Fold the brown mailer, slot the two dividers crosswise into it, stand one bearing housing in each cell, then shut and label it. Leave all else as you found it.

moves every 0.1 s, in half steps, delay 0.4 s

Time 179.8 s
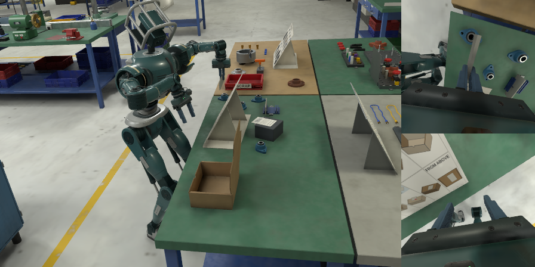C527 R468709696529594481447500415070e417653640 L519706829500600500598500480006e473667887

B501496501
B502493502
B503490503
B504487504
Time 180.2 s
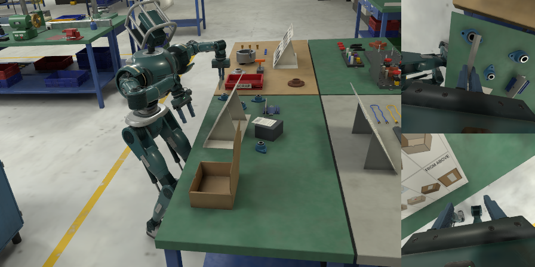C527 R468709696529594481447499415070e417653640 L518706829500600500598500480006e473667887

B505485505
B506482505
B507479506
B507477506
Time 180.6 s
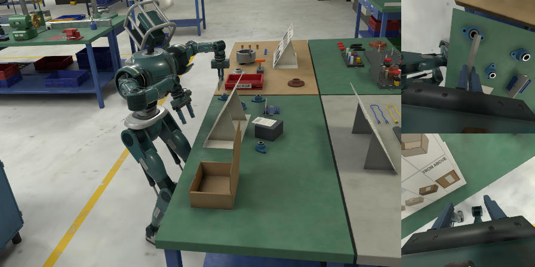C527 R467709693529594481448499415070e417653637 L517706826500600500598500481006e471667884

B508475507
B508473508
B509471509
L500500500 B510469509
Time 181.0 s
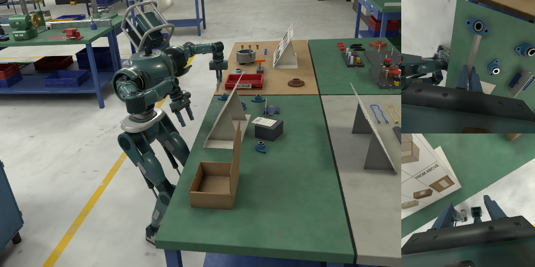C527 R466709685530594482449499414070e417653629 L514706819500600500598500483006e468667877

B511467509
B511466510
B511465510
B511464511
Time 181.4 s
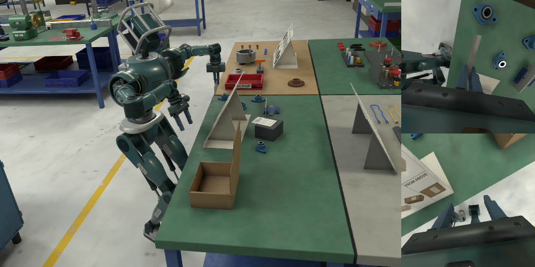C527 R465709674530594483451499413070e417653618 L509706809500600500599500485006e462667866

B512463511
B512462511
B512461511
B512461511
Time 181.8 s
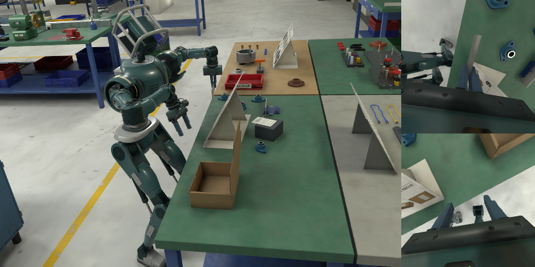C527 R463709660531594484454499411070e417653602 L504706797500600500599500488006e455667852

B513461511
B513461511
B512462511
B512462511
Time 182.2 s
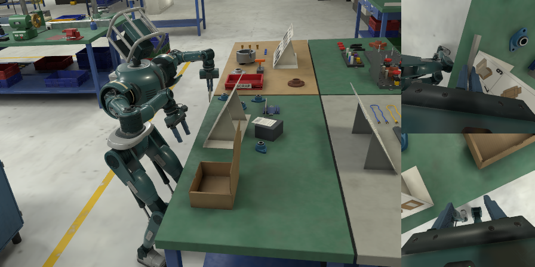C527 R462709645531594485457499410070e418653586 L498706782500600500600500492006e447667836

B512463511
B511464511
B511465510
B510467509
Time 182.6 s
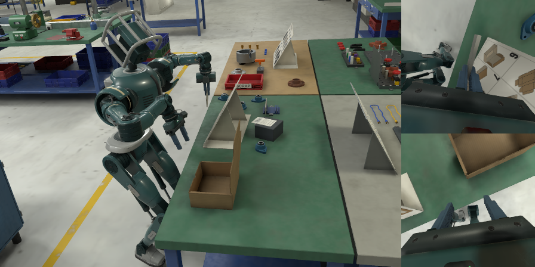C527 R462709629532594486460500408070e420653568 L493706768500600500600500495006e440667820

B510469509
B510470509
B509472508
B508473508
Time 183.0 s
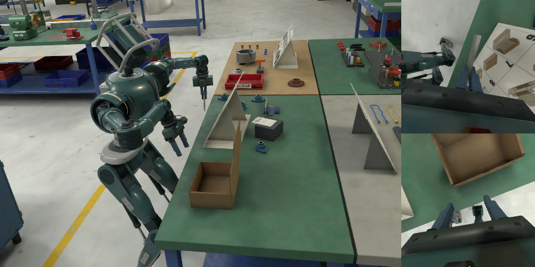C527 R462709614532594487463500407070e422653552 L488706754500600500600500498006e434667804

B507476507
B507478506
B506481505
B505484505
